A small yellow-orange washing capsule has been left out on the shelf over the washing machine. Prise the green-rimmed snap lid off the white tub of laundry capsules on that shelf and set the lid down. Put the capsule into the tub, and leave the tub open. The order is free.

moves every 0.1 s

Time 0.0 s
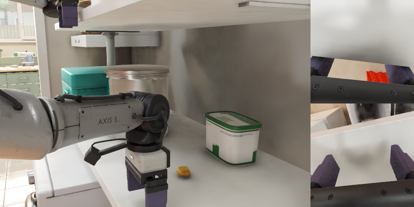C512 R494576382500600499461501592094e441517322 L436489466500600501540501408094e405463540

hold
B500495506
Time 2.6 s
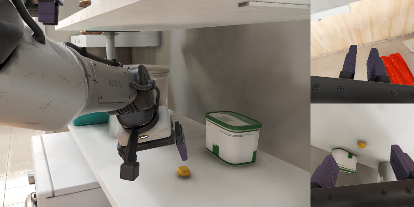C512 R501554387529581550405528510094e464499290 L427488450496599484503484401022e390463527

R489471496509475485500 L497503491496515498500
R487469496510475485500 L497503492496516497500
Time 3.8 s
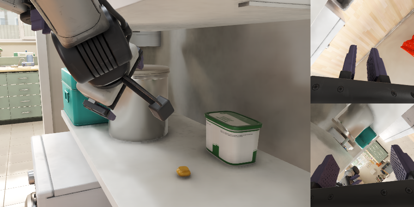C512 R483517378504540591457583465094e465454272 L426494442499597474448477418022e391471524

R476462485513481482500 L502507494498514495500
R477462485514482483500e487469491 L503507494499513495500
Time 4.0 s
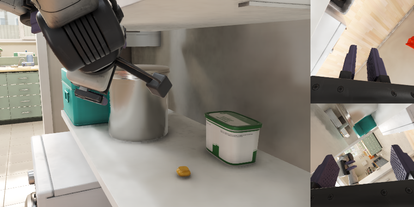C512 R477508375496531595474591469094e463446270 L426495441499596473438478424022e391472524

R480468487512486486500 L502506495499511496500
R485477490509490489500 L501504496499508497500
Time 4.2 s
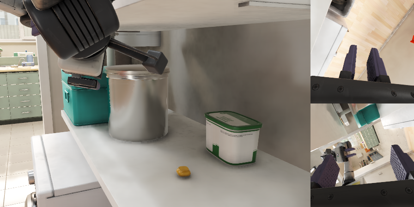C512 R473502372490524596486596475094e460440269 L427497440500596472432479429022e392473523

R491487495505494494500 L501503498500504498500
R497495498502497498500 L500501499500502499500
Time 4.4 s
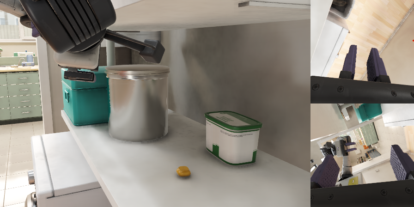C512 R471500371487522597490597477094e459438268 L427497440500596472430480431022e392474523

L500500500
R500500500
hold
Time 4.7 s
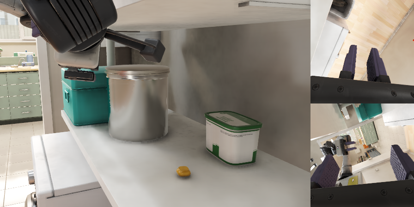C512 R471499371486522597491597477094e459438268 L427497440500596472430480431022e392474523

R500502500 L500501500
R500505500e500505500 L500505500e501504500
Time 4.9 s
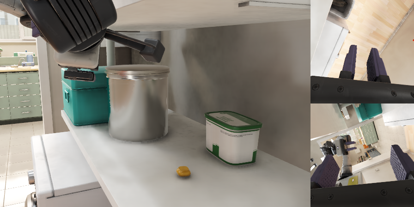C512 R471500371486522597491597477094e459438268 L427497440500596472430480431022e392474523

R500509500e499510500 L500510500e501509500
R500513500e499514500 L499513500e500514500
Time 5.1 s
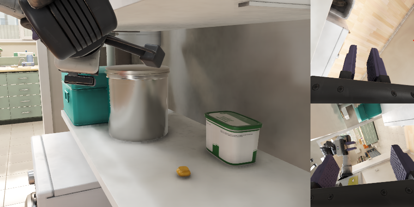C512 R471502371486522597490597477094e459440268 L427499440500596472430480431022e392476523

R500517500e500517500 L500516500e500517500
R500521500e501521500 L500521500e500521500
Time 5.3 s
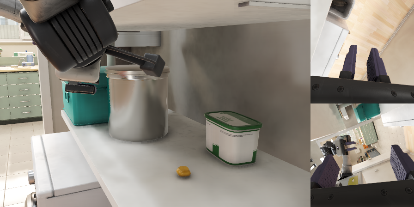C512 R472505371486522597491597477094e459444268 L427503440500596472430480431022e392480523

R500525500e501524500 L500525500e499524500
R500527500e502526501 L500527500e499525500
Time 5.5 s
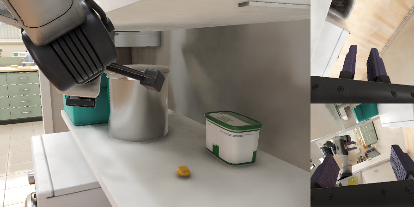C512 R471511371486522597490597477094e459449268 L427508440500596472430480431022e392485523

R500525500e501525500 L500526500e499524500
R500521500e500522500 L500522500e500522500
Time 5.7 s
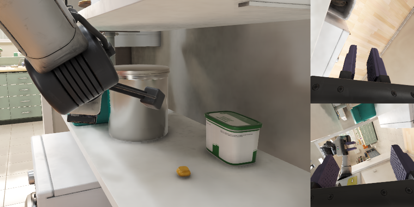C512 R471517371486522597490597477094e459455268 L427514440500596472430480431022e392490523

R500520500e500521500 L500520500e500520500
R500520500e500520500 L500519500e501519500
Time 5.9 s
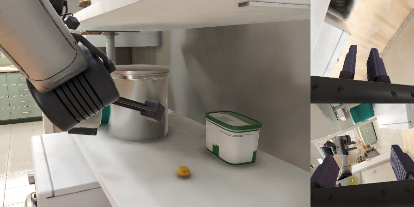C512 R471521371486522597490597477094e459459268 L427519440500596472430480431022e391495523

R500522500e501521500 L500521500e500521500
R500521500e500521500 L500521500e500522500
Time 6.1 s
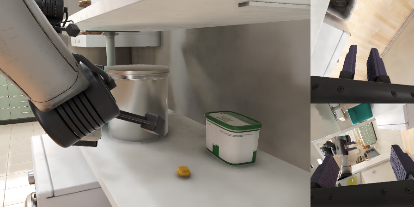C512 R472526371486522597490597477094e459464268 L427523440500596472430480431022e392499523

R500521500e500521500 L500521500e500521500
R500520500e500520500 L500520500e501520500
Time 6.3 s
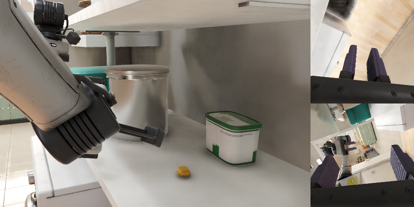C512 R471530371486522597490597477094e459468268 L427528440500596472430480431022e392504523

R500521500e500521500 L500521500e500521500
R500520500e500521500 L500520500e500521500
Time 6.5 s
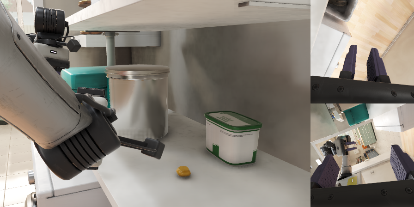C512 R471535371486522597490597477094e459473268 L427532440500596472430480431022e392508523

R500521500e500521500 L500521500e500521500
R500520500e500521500 L500520500e501521500
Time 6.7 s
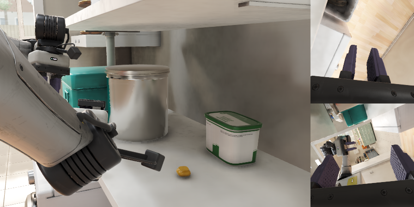C512 R472540371486522597490597477094e459477268 L427537440500596472430480431022e392513523

R500522500e500522500 L500523500e500522500
R500522500e500523500 L500523500e500522500
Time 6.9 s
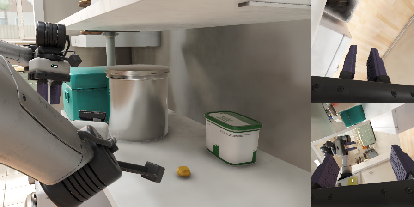C512 R472544371486522597491597477094e459482268 L427542440500596472430480431022e392518523

R500522500e500522500 L500522500e500522500
R500521500e500521500 L500520500e501521500
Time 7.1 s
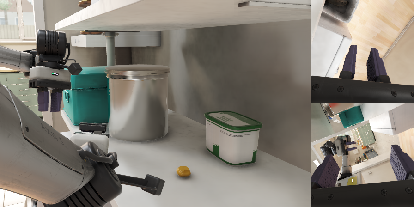C512 R472549371486522597490597477094e459487268 L427547440500596472430480431022e392523523

R500523500e500522500 L500522500e500522500
R500522500e500523500 L500522500e500523500
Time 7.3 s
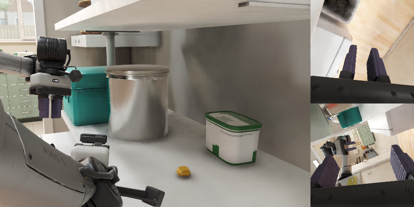C512 R472554371486522597490597477094e459492268 L427551440500596472430480431022e392527523

R500522500e500522500 L500522500e500523500
R500522500e500522500 L500522500e500522500
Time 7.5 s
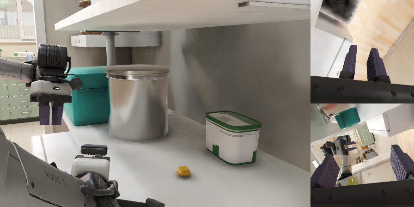C512 R472559371486522597490597477094e459497268 L427556440500596472430480431022e392533523

R500522500e500522500 L500522500e500521500
R500520500e499520500 L500520500e501520500
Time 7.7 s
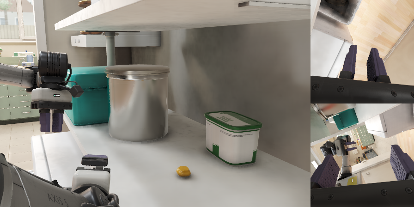C512 R472564371486522597490597477094e459502268 L427561440500596472430480431022e392537523

R500516500e498517499 L500516500e502518500
R500511500e498513499 L500511500e502514500
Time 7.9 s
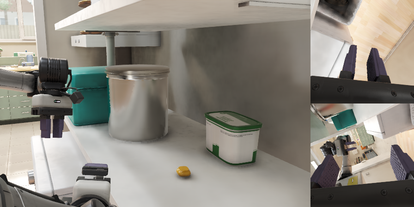C512 R471567371486522597490597477094e459505268 L427565440500596472430480431022e392541523

R500506500 L500507500
R500503500
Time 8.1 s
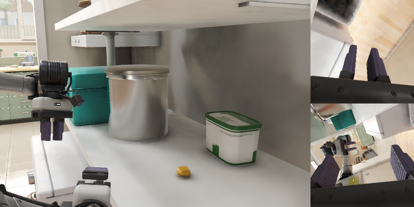C512 R471568371486522597490597477094e458507268 L427566440500596472430480431022e392543523

hold
hold
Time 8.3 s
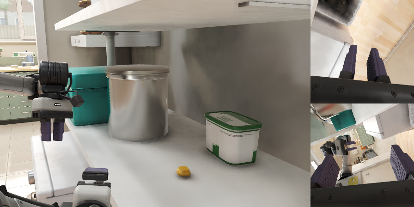C512 R472569371486522597490597477094e459507268 L427566440500596472430480431022e392543523

hold
R503494506501499498500 L507502500500500495500
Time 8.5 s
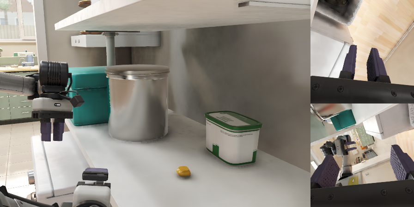C512 R471569371486522597490597477094e459507268 L427566440500596472430480431022e392543523

R508486514502498495500 L516504501501501489500
R517482522504497489500 L526506503501502482500
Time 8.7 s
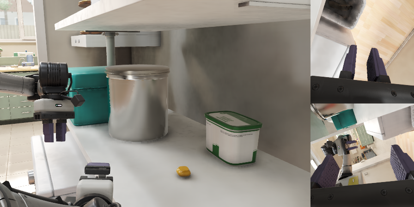C512 R473566374486521597494597478094e459508269 L430567440508596472428486432022e392544523

R526481527505496483500 L534507504502503477500
R534482529507495478500 L541505505504503474500
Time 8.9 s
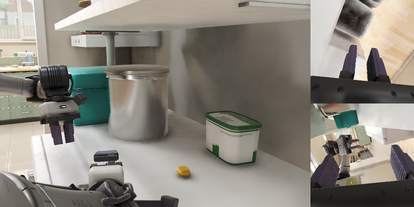C512 R478562380485519597507598482094e462512270 L437569441523594473426499433022e391545523

R539484528508495475500 L548502506506503472500
R543487526508495474500 L552499508508503471500
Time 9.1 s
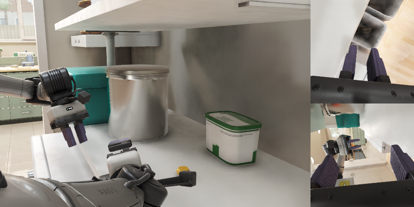C512 R486558385484516597526596488094e466519272 L448570442541588476426517435022e391547522

R544488525507496473500 L554497510511502471500
R544489525506496473500 L556496511513501472500
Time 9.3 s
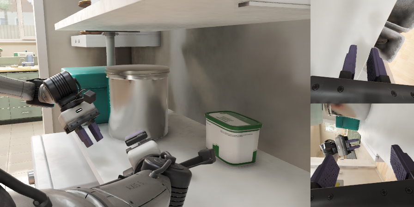C512 R496556391484515598545589494094e470527276 L459569444558579481430537439022e392548521

R544489525505496473500 L557495511515500473500
R545490527504496473500 L559492511516499474500
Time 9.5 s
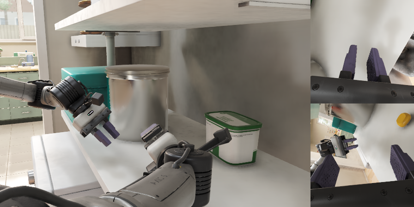C512 R505554396483514598562578499094e474534282 L472569446573568489439556444022e395549518

R546491528503496473500 L561491512518497476500
R545493530502496473500 L562491512520496477500e526500480
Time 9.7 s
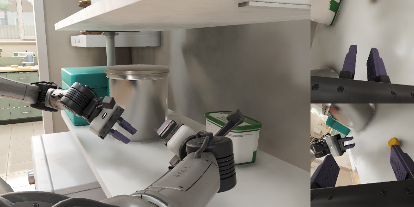C512 R515552402483516597577564503094e480539289 L485567449584555498452573451022e400550515

R544496531501497473500e525513541 L561489511521495478500e528498477
R542497533499497473500 L560486509522494480500e531497473
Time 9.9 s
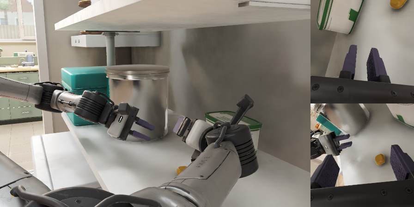C512 R524551409484518597588547506094e485542298 L499565451591540509466586462022e406550510

R541497535497496474500 L559484506523493481500e533496468
R538499534496496476500 L553482502521492483500e532495465
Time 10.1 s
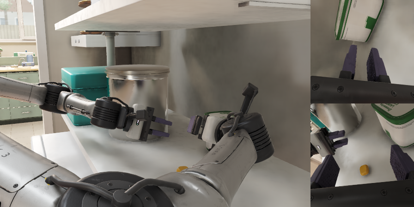C512 R533550416485523596596528508094e491544309 L512562452595524519480595477022e413549503

R533501532496497478500 L546481499519492485500e529493465
R525503526496498482500 L535484497516494488500
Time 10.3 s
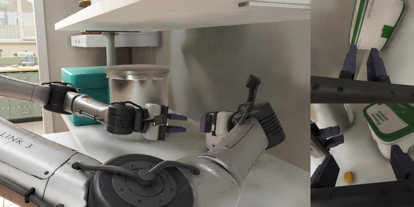C512 R541550423486529595599512510094e495543319 L522557452596510527492599489022e419547495

R517502520496498487500 L523488497511496491500
R509501510 L511492498506498495500
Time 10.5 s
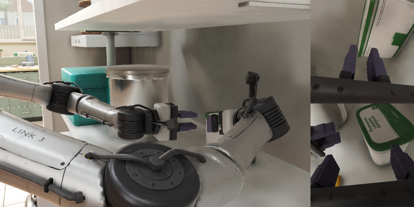C512 R545551428488533594599502512094e497543325 L527555452595501530500600498022e422546490

R502501503499500498500
hold
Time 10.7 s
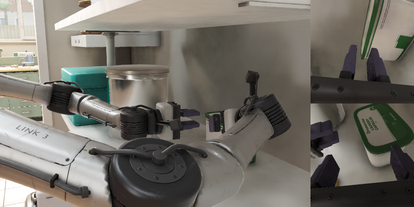C512 R546551428488534593599501512094e497542326 L528554452595499531501600500022e423546489

hold
L506503502500499500500
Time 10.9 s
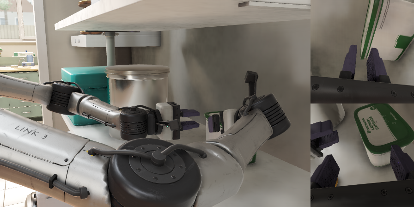C512 R546551428489534593599501512094e497542326 L528554451595499531501600500022e423546489

L513505504
L519507505
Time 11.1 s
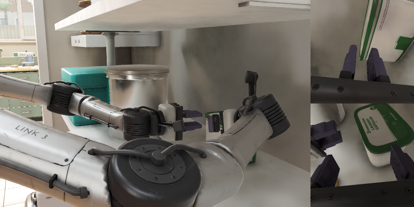C512 R546551428489534593599501512094e497542326 L531555452595499532501600500022e424546488

L522508506499499500500
L520506506
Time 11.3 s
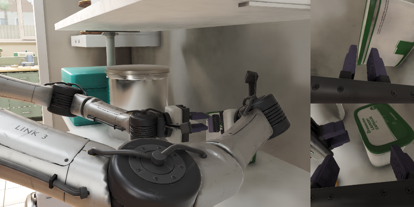C512 R546551428489534593599501512094e497542326 L536557454595499532501600500022e426547484

L516502504500500500500
L512500504
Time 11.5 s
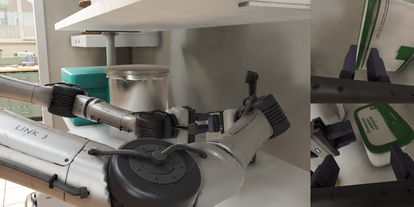C512 R546551428489534593599501512094e497542326 L540557454595499532501600500022e427546481

L509500504
L506501503
